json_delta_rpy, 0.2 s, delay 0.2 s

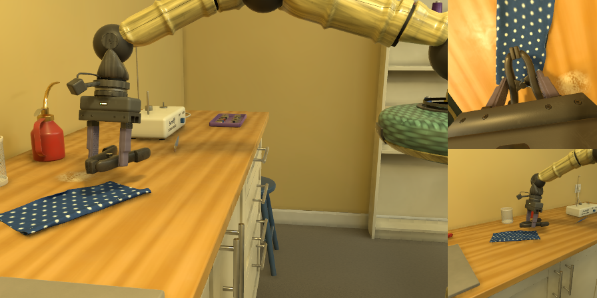R 719 101 66, 3 20 -98, 98 -18 -1, 57. Camera 359 916 293, 15 -96 -23, -99 -16 0

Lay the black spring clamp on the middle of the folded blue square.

{"arm": {"position": {"x": 14.2, "y": 26.5, "z": -12.7}, "rotation": {"roll": -0.1, "pitch": 0.2, "yaw": -5.2}, "grip": 0.43}}
